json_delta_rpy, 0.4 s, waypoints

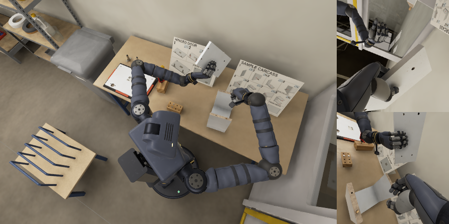R 543 -39 348, 0 -1 -100, 44 90 0, 20, tips 15 29 124, 21 64 125, 4 65 125, -13 66 122, -28 68 109. L 594 209 422, 82 11 56, 1 98 -21, 9, tips 15 -32 124, 21 -57 125, 5 -55 126, -13 -53 122, -28 -53 109. Base. Camera 32 -226 1282, 17 38 -91, 78 -61 -11

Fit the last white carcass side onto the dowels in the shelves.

{"right": {"position": {"x": -0.5, "y": -0.2, "z": 0.4}, "thumb": {"thumb_x": 0.1, "thumb_y": -0.3, "thumb_z": 0.1}, "index": {"index_x": 0.0, "index_y": 0.2, "index_z": 0.0}, "middle": {"middle_x": 0.0, "middle_y": 0.2, "middle_z": 0.1}, "ring": {"ring_x": 0.0, "ring_y": -0.1, "ring_z": 0.0}, "little": {"little_x": 0.1, "little_y": 0.2, "little_z": 0.0}}, "left": {"position": {"x": -23.7, "y": -21.5, "z": -7.5}, "rotation": {"roll": 14.2, "pitch": -11.1, "yaw": -1.8}, "grip": 0.00, "thumb": {"thumb_x": -0.5, "thumb_y": -45.7, "thumb_z": -25.4}, "index": {"index_x": -2.2, "index_y": 22.8, "index_z": -11.9}, "middle": {"middle_x": 0.0, "middle_y": 15.0, "middle_z": -8.0}, "ring": {"ring_x": 1.5, "ring_y": 9.8, "ring_z": -4.7}, "little": {"little_x": 0.1, "little_y": 0.1, "little_z": 0.0}}, "base": {"forward": -0.2, "left": 0.0, "turn_left": 0.0}}
